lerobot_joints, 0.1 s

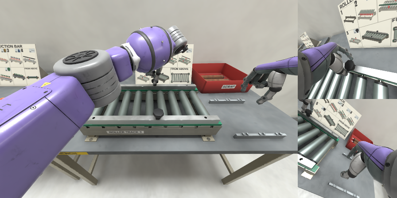R joints 146 85 -90 117 82 -78 33, 482 -357 1002, 0 0 -100, 100 0 0, 36, tips 15 12 124, 15 82 126, 7 44 74, -10 41 66. L joints 129 -9 -85 40 53 -95 86, 684 -30 949, 0 0 -100, -76 -65 0, 13, tips -4 -26 124, 35 -65 126, 6 -44 70, -10 -42 61. Torso joints 312. Base. Head 0 39. Camera 202 0 1204, 78 0 -63, 0 -100 0
{"right_j1.pos": 145.9, "right_j2.pos": 85.0, "right_j3.pos": -89.8, "right_j4.pos": 117.2, "right_j5.pos": 82.1, "right_j6.pos": -77.6, "right_j7.pos": 33.0, "right_grip.pos": 37, "right_thumb_x.pos": 14.9, "right_thumb_y.pos": 11.8, "right_thumb_z.pos": 124.2, "right_index_x.pos": 15.4, "right_index_y.pos": 81.6, "right_index_z.pos": 125.6, "right_middle_x.pos": 6.6, "right_middle_y.pos": 43.7, "right_middle_z.pos": 74.1, "right_ring_x.pos": -10.1, "right_ring_y.pos": 40.7, "right_ring_z.pos": 65.7, "left_j1.pos": 129.3, "left_j2.pos": -9.2, "left_j3.pos": -84.5, "left_j4.pos": 40.2, "left_j5.pos": 52.7, "left_j6.pos": -95.5, "left_j7.pos": 85.9, "left_grip.pos": 14, "left_thumb_x.pos": -4.3, "left_thumb_y.pos": -26.2, "left_thumb_z.pos": 124.2, "left_index_x.pos": 34.6, "left_index_y.pos": -65.1, "left_index_z.pos": 125.7, "left_middle_x.pos": 6.5, "left_middle_y.pos": -44.3, "left_middle_z.pos": 69.9, "left_ring_x.pos": -10.1, "left_ring_y.pos": -42.2, "left_ring_z.pos": 61.4, "t1.pos": 312.3, "forward.pos": 0.0, "left.pos": 0.0, "turn_left.pos": 0.0, "pan.pos": 0.0, "tilt.pos": 38.9}

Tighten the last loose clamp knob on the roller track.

{"right_j1.pos": 145.9, "right_j2.pos": 85.0, "right_j3.pos": -89.8, "right_j4.pos": 117.2, "right_j5.pos": 82.1, "right_j6.pos": -77.6, "right_j7.pos": 33.0, "right_grip.pos": 38, "right_thumb_x.pos": 14.6, "right_thumb_y.pos": 11.2, "right_thumb_z.pos": 124.1, "right_index_x.pos": 15.4, "right_index_y.pos": 81.5, "right_index_z.pos": 124.9, "right_middle_x.pos": 6.6, "right_middle_y.pos": 43.7, "right_middle_z.pos": 74.2, "right_ring_x.pos": -10.2, "right_ring_y.pos": 40.6, "right_ring_z.pos": 65.8, "left_j1.pos": 129.3, "left_j2.pos": -9.2, "left_j3.pos": -84.5, "left_j4.pos": 40.4, "left_j5.pos": 52.7, "left_j6.pos": -95.4, "left_j7.pos": 86.0, "left_grip.pos": 24, "left_thumb_x.pos": 6.5, "left_thumb_y.pos": -18.2, "left_thumb_z.pos": 124.3, "left_index_x.pos": 23.9, "left_index_y.pos": -72.3, "left_index_z.pos": 125.7, "left_middle_x.pos": 6.5, "left_middle_y.pos": -44.3, "left_middle_z.pos": 69.6, "left_ring_x.pos": -10.0, "left_ring_y.pos": -42.1, "left_ring_z.pos": 61.5, "t1.pos": 312.3, "forward.pos": 0.1, "left.pos": -0.1, "turn_left.pos": 0.0, "pan.pos": 0.0, "tilt.pos": 38.9}
